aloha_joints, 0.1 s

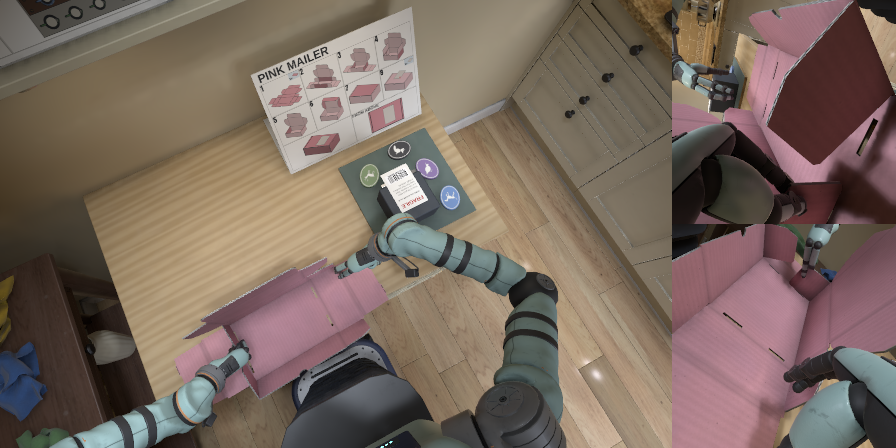R joints 26 50 -34 108 101 -82 -17, 386 -177 936, -1 -3 -100, 16 99 -3, 81, tips 13 -11 103, 18 89 104, 3 90 105. L joints 85 64 -130 126 -23 -29 78, 352 167 919, 47 1 -88, -4 100 -1, 0, tips 12 -34 104, 14 -42 105, 5 -38 53. Torso joints 351. Base. Camera 262 -54 1940, 24 -12 -96, -45 -89 0
[1.488, 1.116, -2.268, 2.207, -0.394, -0.503, 1.359, 0.00, 0.012, -0.034, 0.104, 0.014, -0.042, 0.105, 0.005, -0.038, 0.053, 0.462, 0.872, -0.585, 1.888, 1.767, -1.426, -0.300, 1.00, 0.013, -0.011, 0.103, 0.018, 0.089, 0.104, 0.003, 0.090, 0.105, 0.351, 0.000, 0.000, 0.000]

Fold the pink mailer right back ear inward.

[1.472, 1.101, -2.263, 2.183, -0.402, -0.491, 1.362, 0.00, 0.019, -0.070, 0.080, 0.023, -0.007, 0.077, 0.005, -0.038, 0.053, 0.540, 0.840, -0.602, 1.708, 1.892, -1.498, -0.495, 1.00, 0.012, -0.011, 0.103, 0.018, 0.089, 0.104, 0.003, 0.089, 0.106, 0.350, 0.000, 0.000, 0.000]
